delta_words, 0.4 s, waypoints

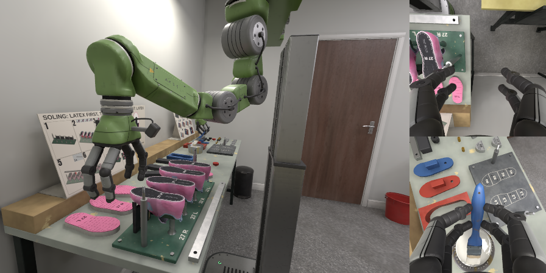R 9 259 1573, 31 87 39, 83 -4 -56, 17, tips 19 -16 146, 18 17 146, -18 12 146, -18 -18 145. L -175 183 383, 0 100 0, -24 0 -97, 84, tips 18 50 146, 18 -50 146, -18 -51 146, -18 50 146. Base. Camera 1219, 1 18 98, 100 -5 0

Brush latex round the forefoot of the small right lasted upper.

R left 3 up 44 near 16 tipaway 0 close 14t500527485i500461477m500462475r500536480 L right 1 away 1 tipaway 0 open 1t500500500i500499500m500500500r500501500 B500500500
